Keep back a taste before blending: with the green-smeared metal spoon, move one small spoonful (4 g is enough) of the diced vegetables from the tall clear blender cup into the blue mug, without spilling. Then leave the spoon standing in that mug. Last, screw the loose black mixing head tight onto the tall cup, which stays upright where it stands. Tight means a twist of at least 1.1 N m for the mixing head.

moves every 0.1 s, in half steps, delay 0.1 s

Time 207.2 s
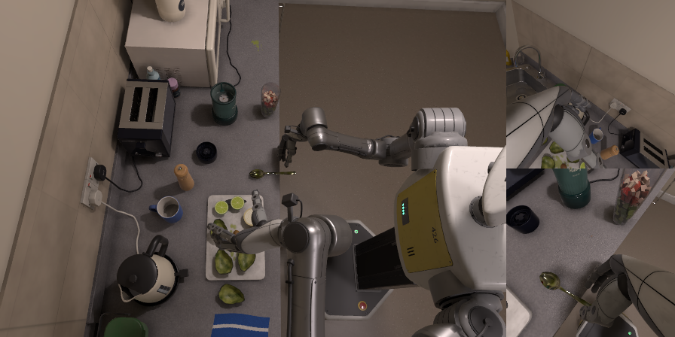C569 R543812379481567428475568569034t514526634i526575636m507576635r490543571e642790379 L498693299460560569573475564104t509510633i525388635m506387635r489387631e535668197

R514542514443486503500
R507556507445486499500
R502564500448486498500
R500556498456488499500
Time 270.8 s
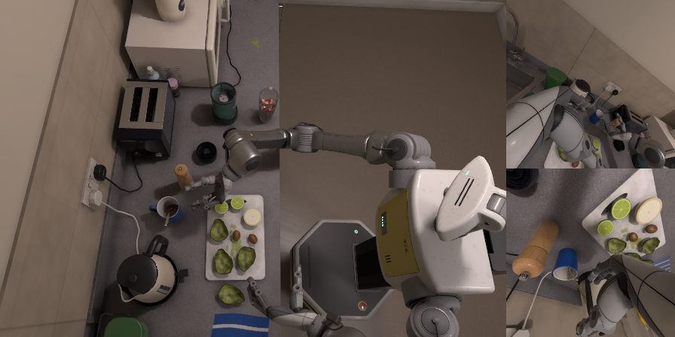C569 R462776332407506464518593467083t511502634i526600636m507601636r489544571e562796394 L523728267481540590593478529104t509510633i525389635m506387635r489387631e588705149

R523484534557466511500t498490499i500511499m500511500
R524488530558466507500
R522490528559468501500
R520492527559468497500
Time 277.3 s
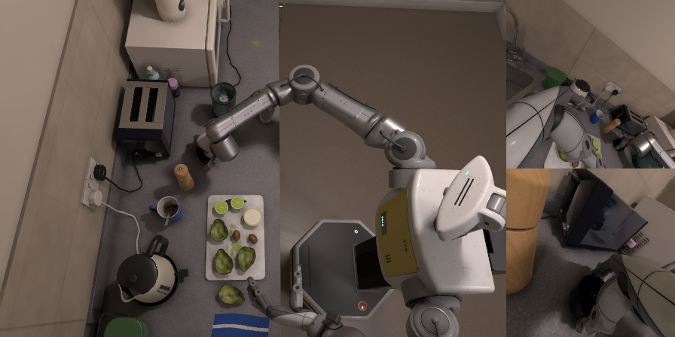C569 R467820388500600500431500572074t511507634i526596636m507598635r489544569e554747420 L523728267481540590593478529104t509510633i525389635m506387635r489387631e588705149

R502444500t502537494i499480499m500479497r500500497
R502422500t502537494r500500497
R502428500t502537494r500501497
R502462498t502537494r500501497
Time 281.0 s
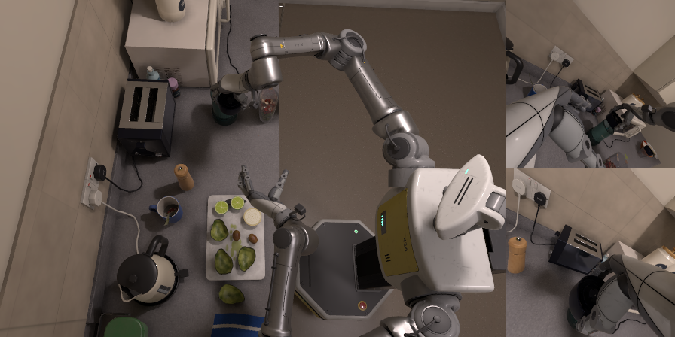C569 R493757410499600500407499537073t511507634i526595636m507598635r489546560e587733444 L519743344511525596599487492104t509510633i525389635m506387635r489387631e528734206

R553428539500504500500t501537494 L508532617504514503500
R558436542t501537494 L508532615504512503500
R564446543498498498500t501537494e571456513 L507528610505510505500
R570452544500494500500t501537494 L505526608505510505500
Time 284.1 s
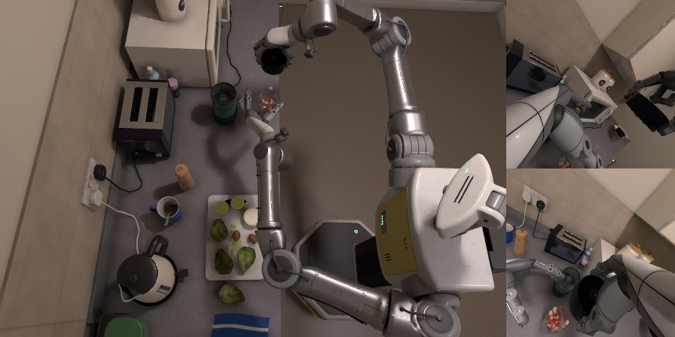C569 R526734432500600500404500528073t511507634i526595636m507598635r489546560e621726451 L520759413531515594595500469104t509510633i525389635m506387635r489387631e531748272

R502542498t500537494e500544500 L502542498e503542507
R504550499t500537494e502552500 L502552498e503550505
R505548497t500537494e500550500 L503550496e503548505
R503542496t500537494e500546500 L503542496e501542504
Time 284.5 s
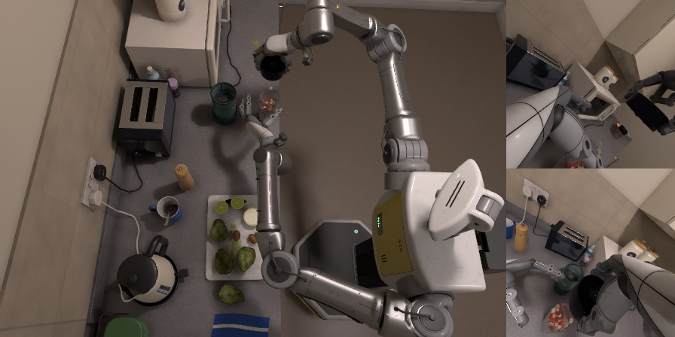C569 R526743432500600500404500528073t511507634i526595636m507598635r489546560e621735451 L520769413531515594595500469104t509510633i525389635m506387635r489387631e531757272

R503540496t500537494e500544500 L505540497e501540506
R503540496t500537494e500544500 L505542497e501542506
R503542496t500537494e500546500 L502542498e503542507
R502538498t500537494e500540500 L502538498e501538506
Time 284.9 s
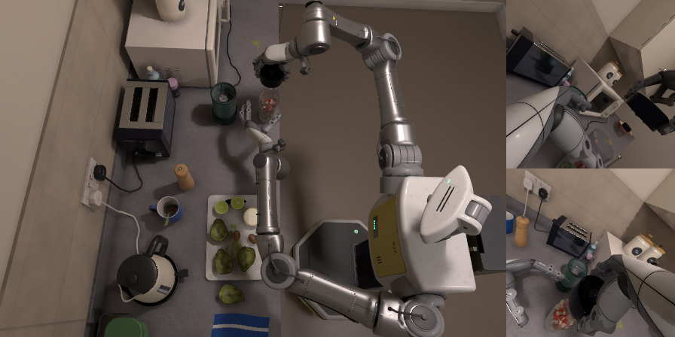C569 R526753432500600500404500528073t511507634i526595636m507598635r489546560e621745451 L520779413531515594595500469104t509510633i525389635m506387635r489387631e531767272

R504538499t500537494i497480499e500540500 L503538496e501538506
R505538497t500537494m500480498e500542500 L503538496e501538504
R503536496t500537494e500540500 L502536498e501536506
R503538496t500537494i498481499e498540500 L502538498e501538506
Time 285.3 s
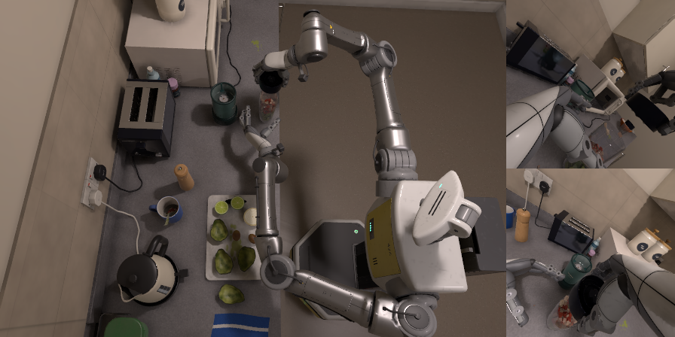C569 R527762432500600500404500528073t511507634i526595636m507598635r489546560e622754451 L520788413531515594595500469104t509510633i525389635m506387635r489387631e531776272

R502534498t500537494m500480497e498540500 L503536496e501536506
R502526498t499537494e498530500 L503526496e499528504
R503512496t499537494 L502512498e499512504
Rt499537494 Le501504506
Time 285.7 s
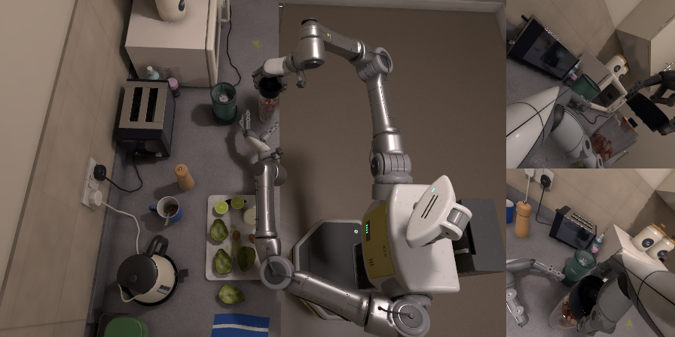C569 R526770432500600500404500528073t511507634i526595636m507598636r489546560e621762451 L520795413531515594595500469104t509510633i525389635m506387635r489387631e531784272

Rt499537494 L503498496
Rt499537494
Rt499537494
R502498498t499537494
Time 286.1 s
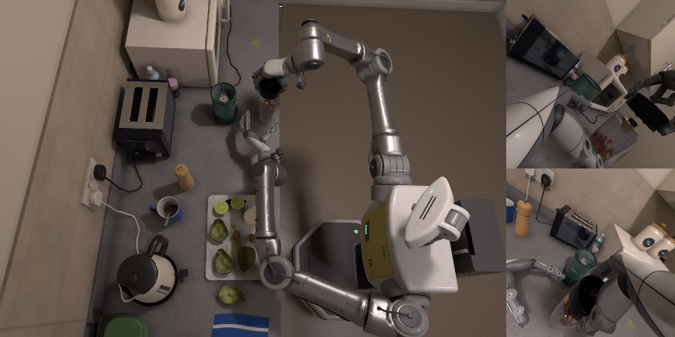C569 R526770431500600500404500528073t511507634i526595636m507598636r489546560e621762451 L520796413531515594595500469104t509510633i525389635m506387635r489387631e531785272

Rt499537494 L505500505
Rt499537494 L508500513
R504500499t499537494 L514502527
R504508499t499537494 L519506544
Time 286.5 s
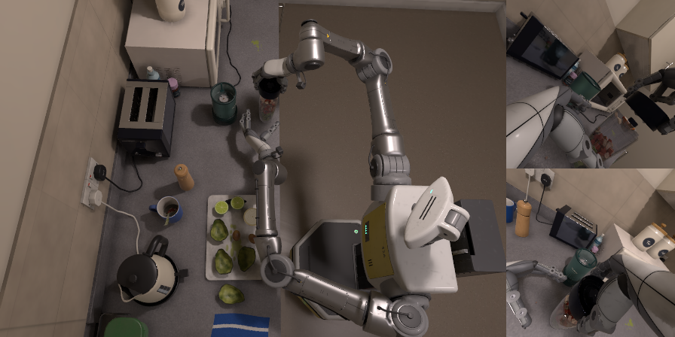C569 R526770431500600500404500528073t511507634i526595636m507598636r489546560e621762451 L521796416531515594595500468104t509510633i525389635m506387635r489387631e532785273

R503516496t499537494 L522508554
R503524494t499537494 L523508560
R503526494t499537494 L521508558
R505522497t499537494 L522508552
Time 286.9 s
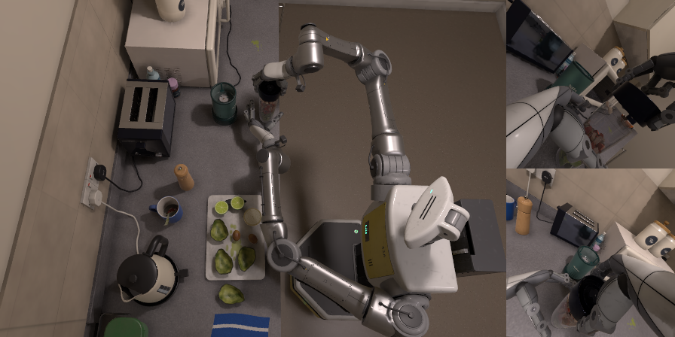C569 R527775431500600500404500528073t511507634i526595636m507598636r489546560e622765451 L525798428532515594595500468104t509510633i525389635m506387635r489387631e537785285

R503518496t499537494 L519504544500498500500
R503514496t499537494 L515502535
R503512496t499537494 L510502524
R503512496t499537494 L508500513
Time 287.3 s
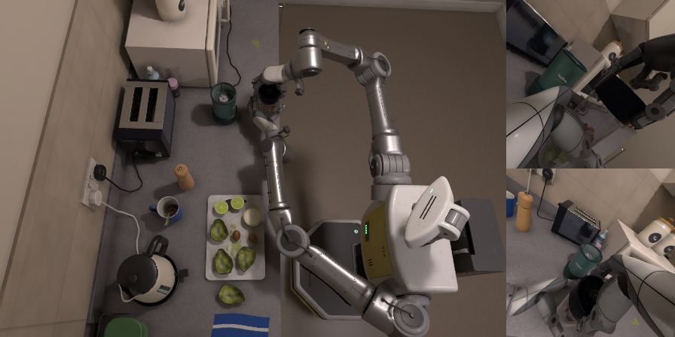C569 R527779431500600500404500528073t511507634i526595636m507598636r489546560e622768451 L528800437531515594595500468104t509510633i525389635m506387635r489387631e544784295

R503514496t499537494 L505500505
R502514498t499537494
R502510498t499537494
R503506496t499537494
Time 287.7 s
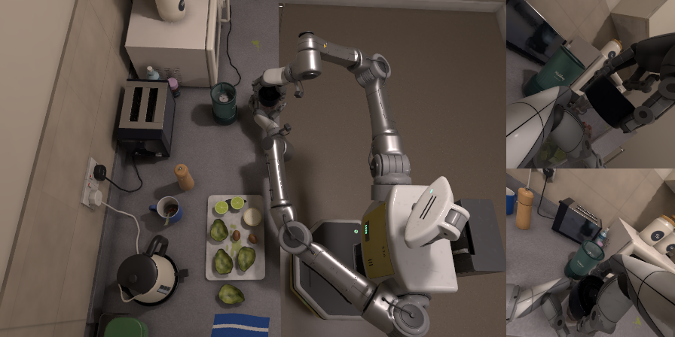C569 R527783431500600500404500528073t511507634i526595636m507597636r489546560e623771451 L529800439531515594595500469104t509510633i525389635m506387635r489387631e547784298

R503504496t499537493
Rt499537493
Rt499537493 L502498498
Rt499537494
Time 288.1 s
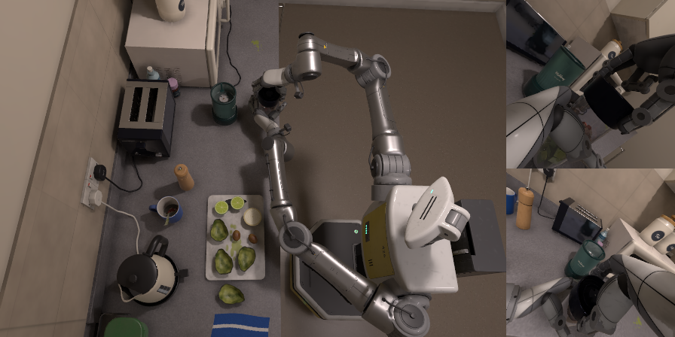C569 R527783431499600500404499528073t512507634i526595636m507597635r489546560e623771451 L529800439531515594595500469104t509510633i525389635m506387635r489387631e547784298

Rt498537494
Rt498537494
Rt498537494
Rt498537494
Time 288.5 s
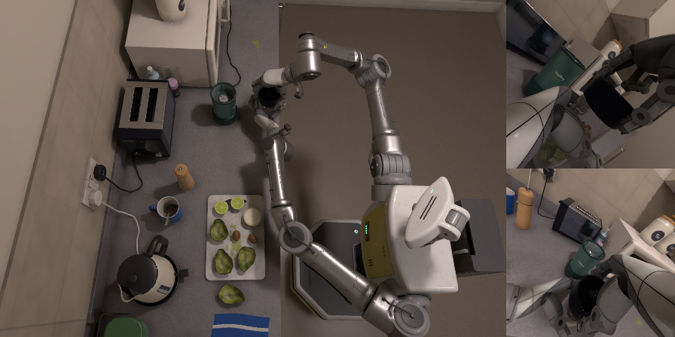C569 R526783431499600500404499528073t512507634i526595636m507597635r489546560e623771451 L529800439531515594595500469104t509510633i525389635m506387635r489387631e547784298

Rt498537494
Rt498537494
Rt498537494
Rt498537494 Lt501496501i500501500m500501500r500501500
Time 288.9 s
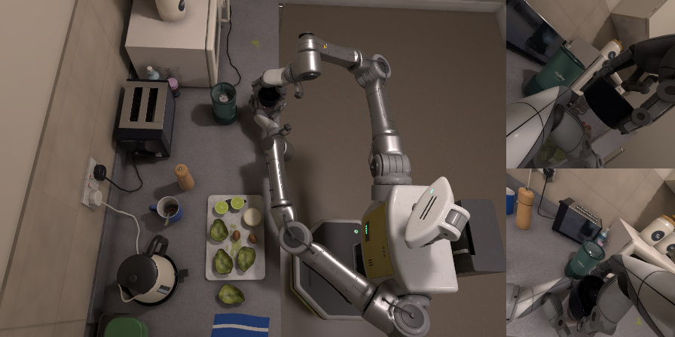C569 R526783431499600500404499528073t512507634i526595636m507597635r489546560e623771451 L529800439531515594595500469104t509510633i525389635m506387635r489387631e547784298

Rt498537494 Lt501493501i500504500m500505500r500505500
Rt498537494 Li500503500
Rt498537494 Lt501496500i500496499m500505500r500505500
Rt498537494 Lt501497500i500493498m500505500r500505500
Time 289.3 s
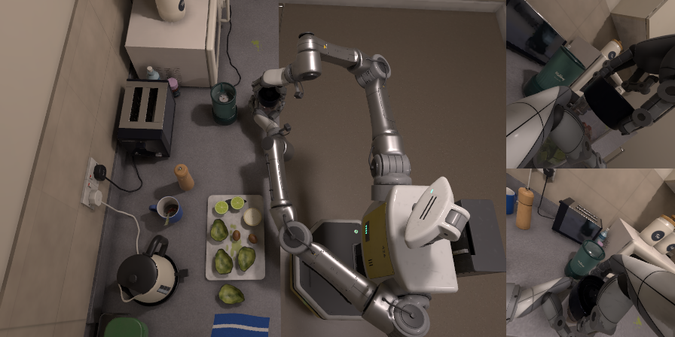C569 R526783431499600500404499528073t511507634i526595636m507597635r489546560e623771451 L529800439531515594595500469094t510503634i525395637m506392635r489392631e547783298

Rt498537494 Lt501496500m500505500r500505500
Rt498537494 Lt501496500m500505500r500505500
Rt498537494 Lt501496500m500505500r500505500
Rt498537494 Lt501496500m500505500r500505500
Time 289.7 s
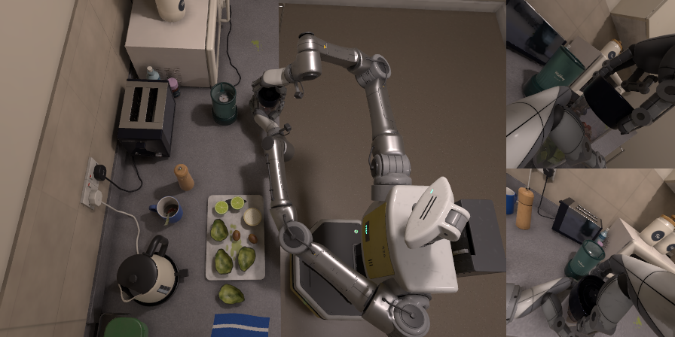C569 R526783431499600500404499528073t511507634i526595636m507597635r489546560e623771451 L529800439531515594595500469089t511499634i525389635m506398635r489398631e547784298

Rt498537494 Lt501496500m500505500r500505500
Rt498537494 Lt501496500m500505500r500505500
Rt498537494 Lt501496500m500505500r500505500
Rt498537494 Lt501496500m500505500r500505500
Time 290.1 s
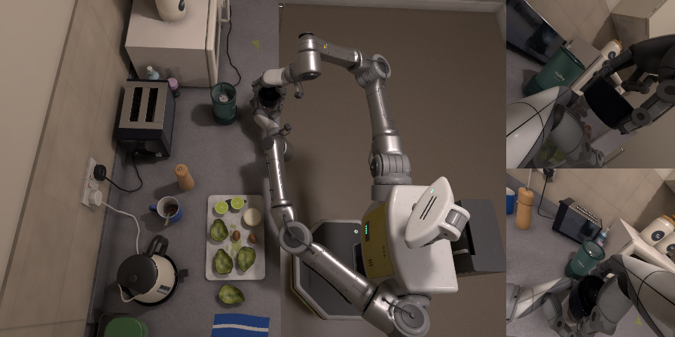C569 R526783431499600500404499528073t511507634i526595636m507597635r489546560e623771451 L529800439531515594595500469081t511494634i525389635m506404635r489404631e547784298

Rt498537494 Lt501496500m500505500r500505500
Rt498537494 Lt501496500m500505500r500505500
Rt498537494 Lt501496500m500505500r500505500
Rt498537494 Lt501496500m500505500r500505500
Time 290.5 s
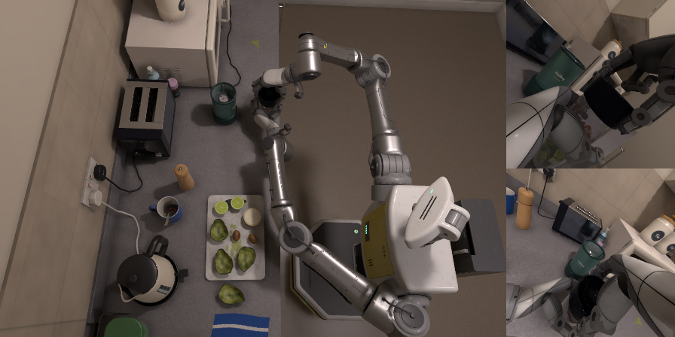C569 R526783431499600500404499528073t512507634i526595636m507597635r489546560e623771451 L529800439531515594595500469073t512489634i525389635m506411635r489411631e547784298

Rt498537494m501481497 Lt501496500m500505500r500505500
Rt498537494 Lm500505500r500505500
Rt498537494 Lt501497500m500505500r500505500
Rt498537494 Lt500497500m500505500r500505500
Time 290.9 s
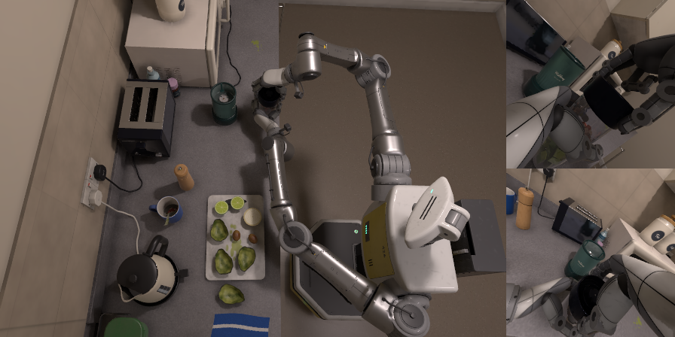C569 R526783431499600500404499528073t512507634i526595636m508597635r489546560e623771451 L529800439531515594595500469065t513485634i525389635m506417635r489417631e547784298

Rt498537494 Lt500497500m500505500r500505500
Rt498537494 Lt500497501m500505500r500505500
Rt498537494 Lt500497500m500505500r500505500
Rt498537494 Lt500497500m500505500r499500500
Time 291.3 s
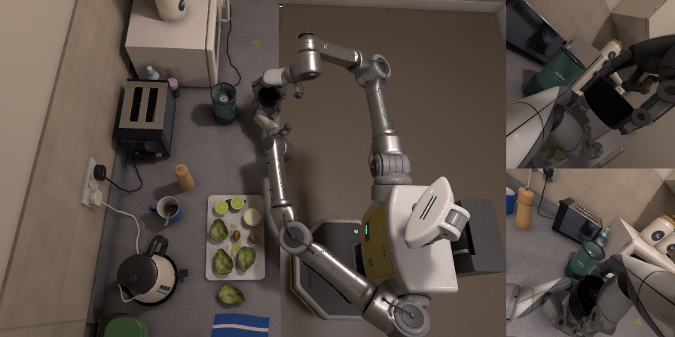C569 R526783431499600500404499528073t512507634i526595636m508597635r489546560e623771451 L529800439531515594595500469059t513482634i525389635m506423635r489422631e547784298

Rt498537494 Lt500502500m500505500
Rt498537494 Lm500505500
Rt498537494 Lm500505500
Rt498537494 Lt500496499i500501500m500501499r500492500
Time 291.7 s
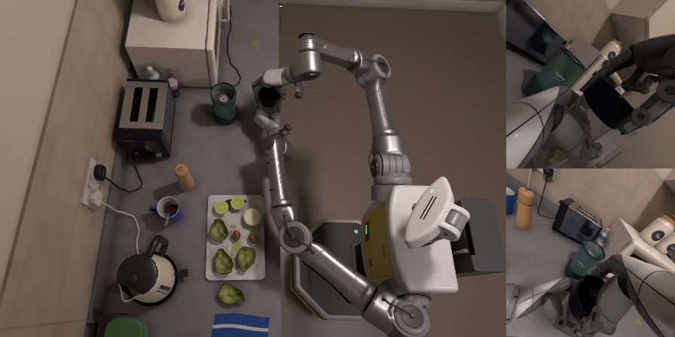C569 R526783431499600500404499528073t512507634i526595636m508597635r489546560e623771451 L529800439531515594595500469057t513483634i525389635m506429636r488422632e547784298

Rt498537494 Lt501481497i500508502m500504498
Rt498537494 Lt503469492i499516503m500508496
Rt498537494 Lt503468491i499516503m500511496
R502502498500504500500t498537494 Lt502472492m500511496r500502500
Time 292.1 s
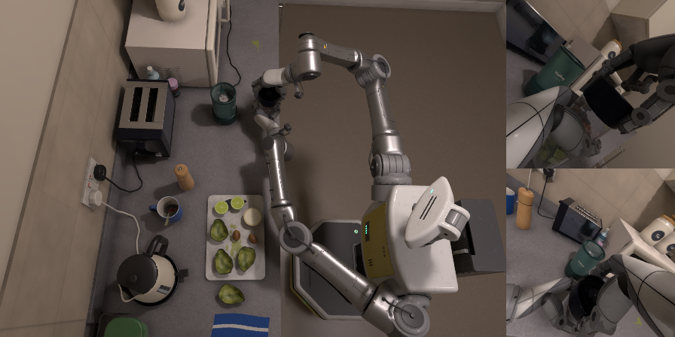C569 R527783431499600500404499528073t512507634i526595636m508597635r489546560e623771451 L529800439531515594595500469045t515474633i524396637m506430635r488414632e547784298

R502504498500534500500t498537494 Lt501474493i500513502r500503499
R500504498500566498500t498537494 Lt501475493r500502500
R499504496500584498500t498537494 Lt501475493m499511495r500498500
R497504495500584500500t498537494m499480498 Lt500475493i500509501
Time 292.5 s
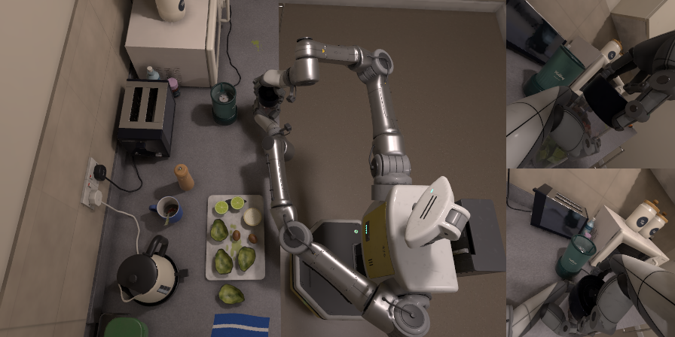C569 R526783431500600500417500556073t512507634i527595636m509598635r489546560e622764451 L529800439531515594595500469041t515473632i524400638m507431635r488416631e547784298

R502504500500572500500t498537494e495308444 Lt500476493
R506504503500558500500t498537494e494312424 Lt500476493r500502500
R506504503500552500500t498537494 Lt500477494r500503500
R502504500498556500500t499537494m499480497 Lt499477494i500506501r500502500
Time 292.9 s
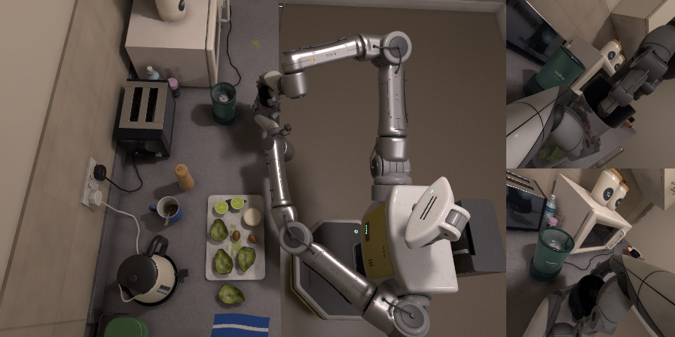C569 R526783431499600501454499589073t512507634i527595636m508598635r489546560e620727440 L529800439531515594595500469039t515472632i524402638m506431635r488415631e547784298

R500504502498570500500t499537494 Lt499477494r500498500
R502504502500582500500t499537494e418436428 L501496496t499477494
R502504500500586498500t499537494e415470448 Lt499477494
R504504503500586498500t499537494e420498467 Lt499477494r500501500
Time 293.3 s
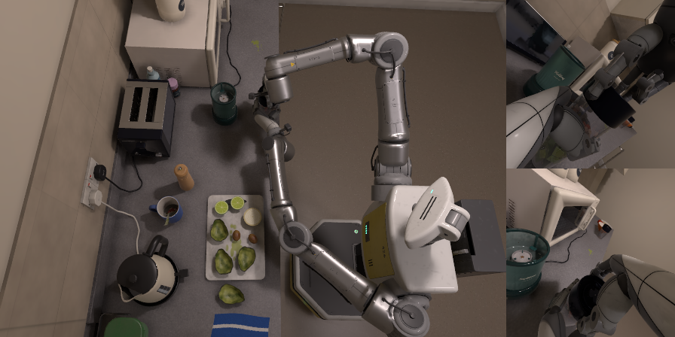C569 R525783432499600501505499600073t512507634i527595636m508597635r489546560e608709425 L529800439531515594595500469040t515472632i524400638m506431635r488414631e547784298

R504504503500586500500t499537494e425510474 Lt498477494r500503500
R506504503500586500500t499537494 Lt498477494
R506504501500586500500t499537494 Lt498478494r500498500
R506504501500586498500t499537494 Lt498478494m500511496
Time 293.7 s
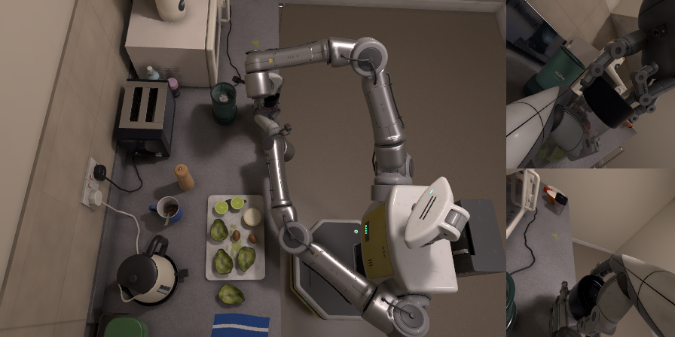C569 R525783433500600500563500578073t511507634i527595636m508597635r489546560e593709418 L529800439531515594595500469040t515472632i524400638m506431635r488417631e547784298

R506504503500588498500t499537494 Lt498478494
R506504503500588500500t499537494 Lt497478495i500507501r500502500
R506504501500586500500t499537494 Lt497478495r500504500
R508504501500586500500t499537494e473540514 Lt497478494r500503500
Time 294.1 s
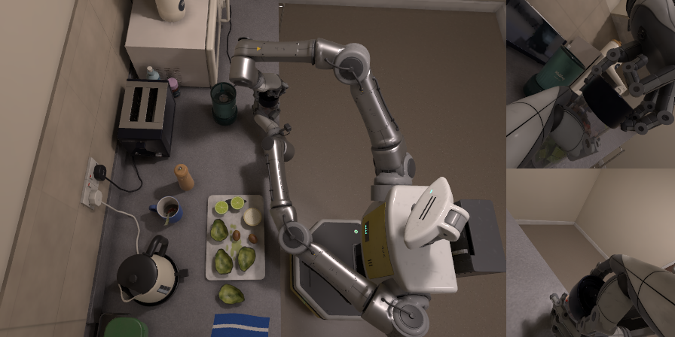C569 R525783433500600501597500525073t511507634i526595636m508597635r489546560e583712415 L529800439531515594595500469040t515472632i524401638m506431635r488415631e547784298

R508504501500586500500t499537494 Lt497478494r500498500
R508504501498586500500t499537494 Lt497478494
R508504499498586500500t499537494 Lt497479495
R509504497500586500500t499537494 Lt496479495r501500500
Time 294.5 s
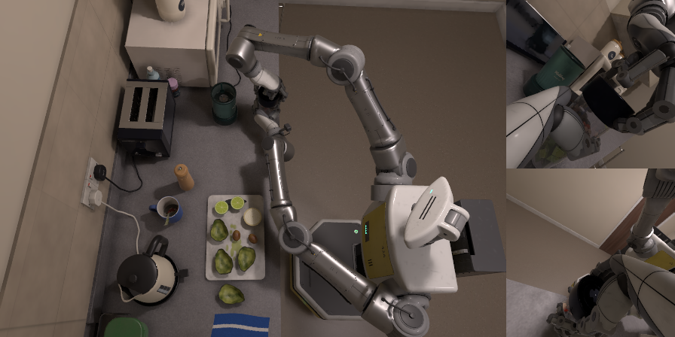C569 R526783434501600500593499463073t511507634i526595636m508597635r489546560e580718418 L529800439531515594595500469040t515472632i524401638m506431635r488414631e547784298

R509504497500586500500t499537494 Lt496479494i501506501r500502500
R509504497500586502500t499537494 Lt496478494
R509502497500586502500t499537494 Lt496479495r500501500
R507502497498584500500t499537494 Lt496479495r500498500
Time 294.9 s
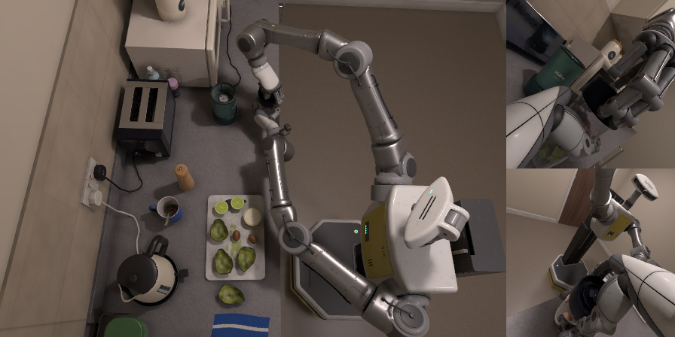C569 R527784433500600500553500415073t511507634i526595636m508597635r489546560e587721425 L529800439531515594595500469040t515471632i525400638m506431635r488416631e547784298

R507502497498574500500t499537494 Lt496479495
R505502497500562502500t499537494 Lt495479495i500506501
R505502497500552502500t500537494 Lt495479495r500502500
R505502497500538500500t500537494 Lt495479495r500503500
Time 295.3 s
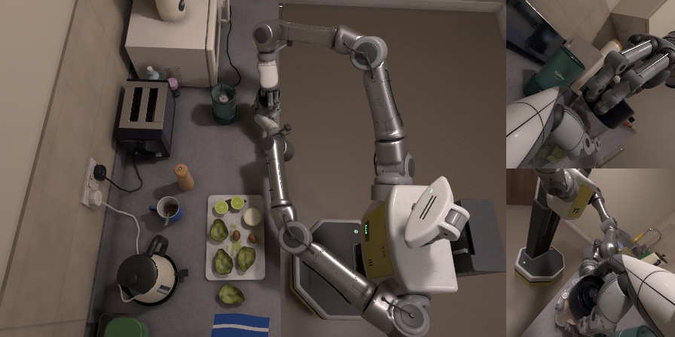C569 R527784433500600500506500400073t512507634i527595636m508597635r489546560e601722432 L529800439531515594595500468040t515471632i525400638m506431635r488414631e547784298

R504502499500520500500t500537494 Lt495480495m500510496
Rt500537494 Lt495481495r500498500
Rt500537494 Lt494481495
Rt500537494 Lt494481495
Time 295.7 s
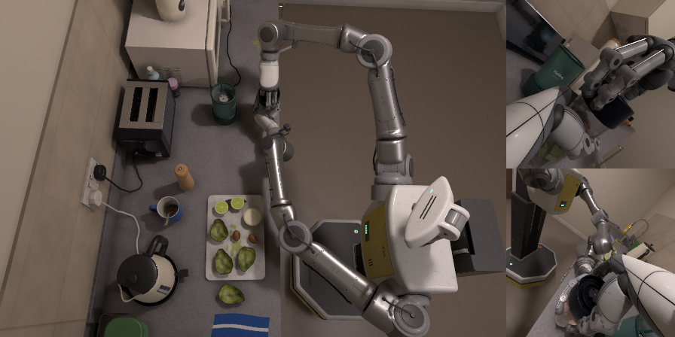C569 R527784433500600499495499400073t512507634i527594636m509597635r489546560e606723435 L529800439533515593594500467039t515471632i525399638m507432635r488415631e547783298

R504502499500510500500t500537494 Lt494481495r500501500
R504502499500522500500t500537494 Lt494481495r500503500
R504502499500530500500t500537494 Lt494481495
R504502499500532500500t501537494 Lt494482495r500498500
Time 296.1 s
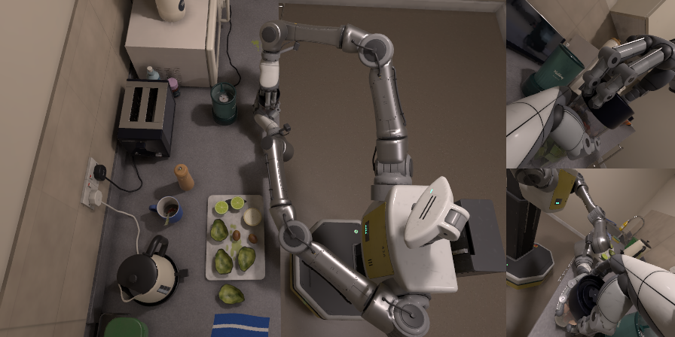C569 R528784432500600499487499401073t512507634i528594636m509597635r489546560e608723436 L529800439533515593594500467039t515471632i526399638m507432635r488416631e547783298

R504502501500534500500t501537494 L499498496t494482496m500508497
R504502501500534500500t501537494 Lt494481495
R502502500500530500500t501536494 Lt494481495m500507497r500502500
Rt501536494 Lt494481495r500504499
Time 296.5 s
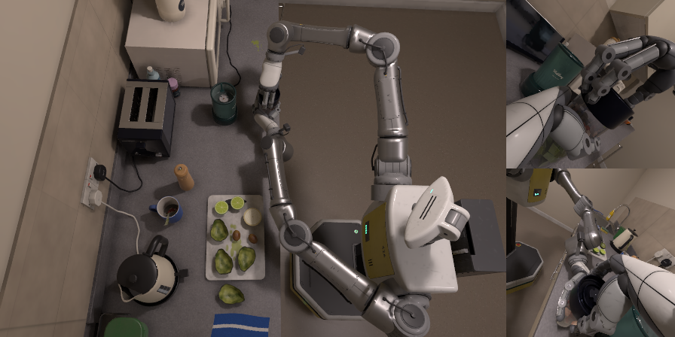C569 R528784432500600499469499405072t512508634i528594636m510598635r489546560e615728439 L530800439534515593594500466039t515471632i526399638m507433634r488414631e547781299

R502502500502512500500t501536494 Lt494481496m500506498r500503500
Rt502536494 Lt494481495m499505498r500498500
Rt502536494m496479497 Lt494481495
R502502502t502536494 Lt494480495r500497500
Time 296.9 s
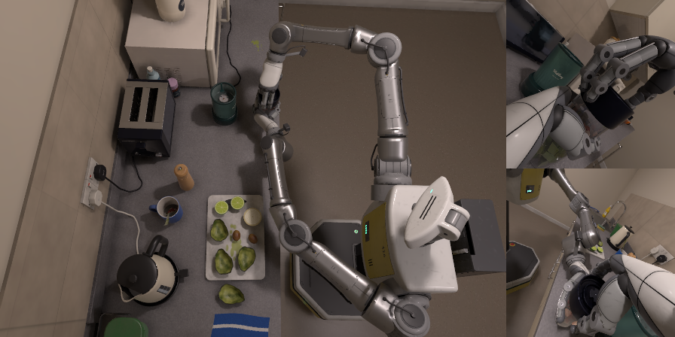C569 R528784432500600499465499406072t512508634i528594636m510598635r489546560e617730441 L529800439534515593594499466039t515471632i526398638m507434634r488416631e547781299

Rt502536494 Lt494481495m500505498r500501500
Rt502536494 Lt494481495r500503500
R504502503502514500500t503536494 Lt494481495
R504502503502528500500t503536494 Lt494481495r500499500
R504502499500538498500t503536494 Lt494481496r500497500
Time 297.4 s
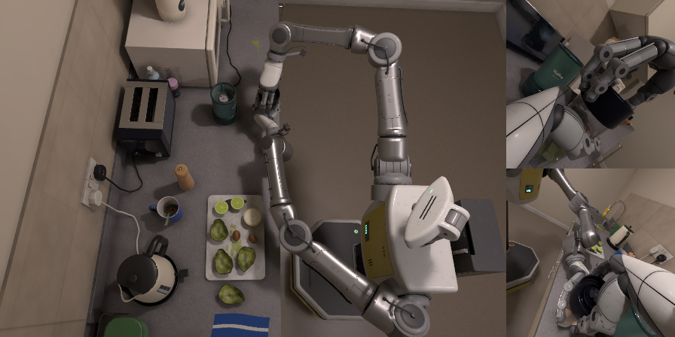C569 R528784432500600499464499407072t512508634i528594636m509598635r489546560e617731441 L529800439534515593594499466039t515471632i526398638m507433634r488417631e547781299

R500502498500544498500t503535494 Lt494481495m500507497
R500502500500538500500t503535494 Lt494482495r500501500
R502502500500524500500t503536494 Lt494483496r500503500
Rt503535494 Lt494485496m499505498
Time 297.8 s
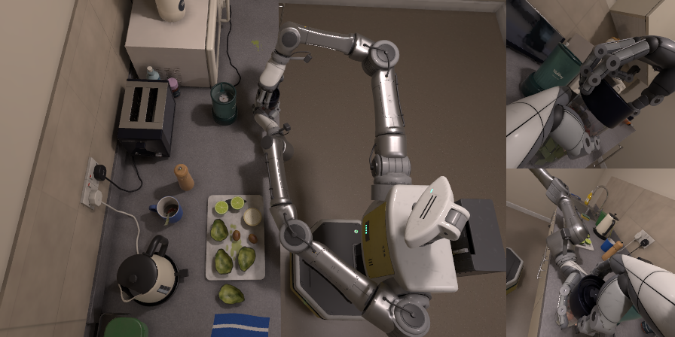C569 R528784432500600499443499418072t512508634i528594636m509598635r489546560e622751449 L529800440533515593594499466037t516469631i526398638m507433634r488414631e547782299

Rt504535494 Lt494484496r500498500
Rt504535494 Lt494483496
R502504502502508500500t504535494 Lt494483496
R502506502502512500500t504535494 Lt494482496r500502500
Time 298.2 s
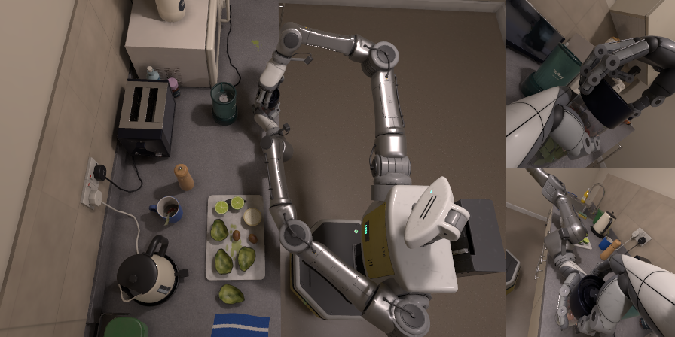C569 R528784431500600499441499419072t512509634i528594636m509598635r489546560e623752449 L529800439534515593594499466038t515470632i526398638m507434634r488414631e547781299

R502510502502520498500t504535495i495481499 Lt494482496m500504499r500504500
R502512502500530498500t504535495 Lt494482496r500503500
R502512502500538498500t504536495 Lt494481495i499508501r500497500
R502512502502540498500t505536495 Lt494481495m500506498
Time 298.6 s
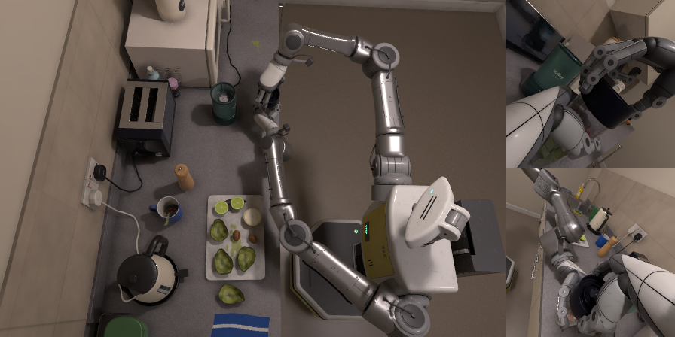C569 R528784431499600499434499425072t512508634i528594636m509598635r489546560e624755450 L529800439534515593594499466040t515471632i526398638m507432635r488417631e547781299

R502512502502534500500t505536495m498479498 Lt494481495m500507497r500497500
R502510502500522500500t505536495 Lt494482496r500503500
Rt505536494 Lt494483496m499508497r500505500
Rt505536494 Lt494483496r500503500
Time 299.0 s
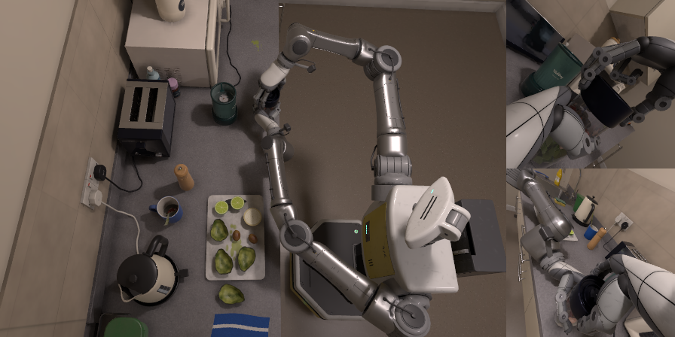C569 R528784431499600499421499439072t512508634i527594636m508598635r489546560e627758450 L530800439533515593594500466038t516469632i525400637m507432635r488414631e547782299

Rt505536494 Lt494483495r500497500
R502508502500502498500t502520499i498489500m499488499 Lt496490498i500504501m500504499r500497500
R502500500500494498500t500502500i500499500m500499500 Lt500499500i500501500m500501500r500501500
R502494498500490498500t500499500i500501500m500501500 Lt500501500i500500501m500499500r500501500
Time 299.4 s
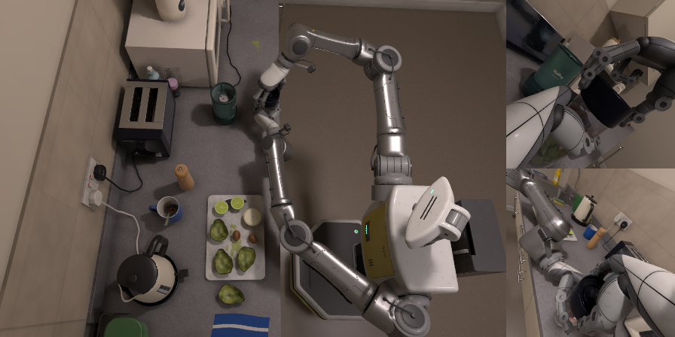C569 R528784431499600499421499439072t512508634i527595636m508598635r489546560e627758450 L530800439533515593594500467038t515470632i525399637m507432635r488415631e547782299

R504494499502492500500 Li500500501
R504494499502482500500t500499500i499500500 L501498494t500499499i500499500m500499499r500498500
R504496499500462500500i499500500m500501500 L503500494502498500500t500498500m500499500
R502496498500448500500t499496500i500503500m500504500 L501504494t500499500i500501500m500495500r500495500
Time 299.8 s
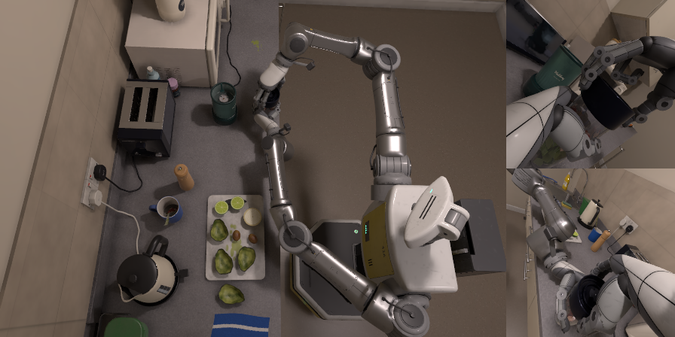C569 R528784431500600500428500431077t511506634i527597636m508600635r489546560e625755450 L529800439531516594595500469047t514476632i525395637m507431635r488416631e547783298

R506496501500444500500t499491499i500508500m500507500r500498505e463354454 L499506494502500500500t498510501i500496499m500489500r500491500
R507496505500444500500t498490500i499511500m499509500r500499506 L499508494504500499500t497518501i500492498m500484500r500489500
R506498503502440502500t499494500i499506500m499505500r500499506 L501506494t496524500i500490497m500480500r500489500
R500500498500438502500i499500500m499501500r500499506 L501504494t497518500m500480500r500489500
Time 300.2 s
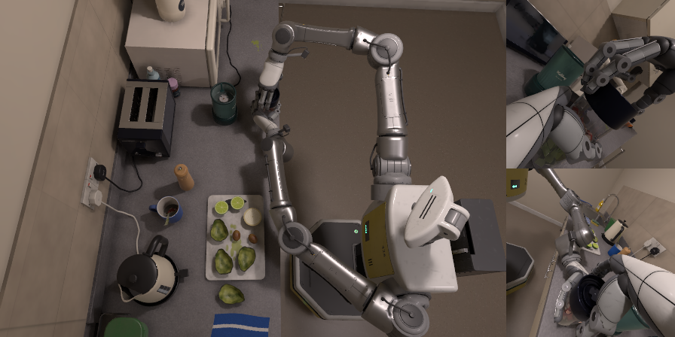C569 R528783432501600500461500408093t510497633i527606636m508607635r489545564e618730441 L528801439531514594595500469063t513486633i525394637m507420635r488406631e547786298

R500500498500460500500t500501500i500497500 L500502498502500500500t498511500i500497499m500480500r500489500
R500500498m500498500r500499504 L502500498t499506500m499485500r500491500
Rm500497500
Li500499500
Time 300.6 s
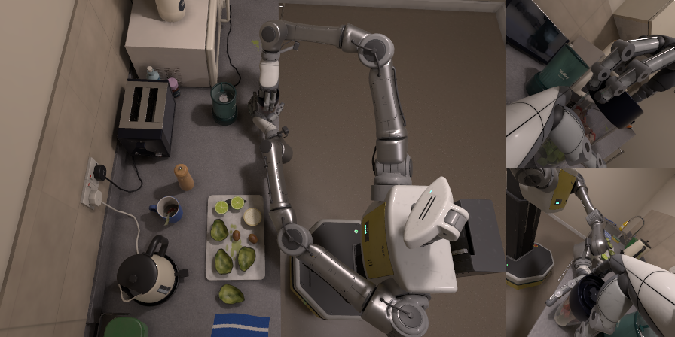C569 R527783433500600499490499401095t510496634i526606636m507608635r489544570e607722435 L528802438531512594595500469098t509505633i525388635m507395635r488393631e547788297

Lm500499500
hold
R505498497
hold
